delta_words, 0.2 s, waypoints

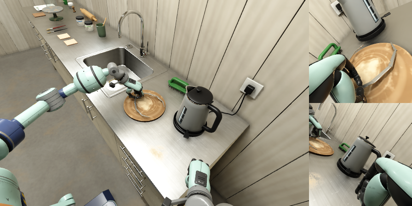R 165 578 208, 8 92 37, 33 -38 87, 0, tips 21 44 81, 18 48 124, 6 44 74, -10 40 66. L -68 665 646, 4 100 0, -100 4 -2, 0, tips 17 -36 107, 19 -54 109, 6 -45 63, -11 -43 56. Camera 697, 4 73 68, 100 -6 0

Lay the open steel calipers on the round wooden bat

R right 0t501501500i500500500m500500500r500500499 L left 1 away 4 tipaway 0 open 1t504481488i504518485m500500500r500500500
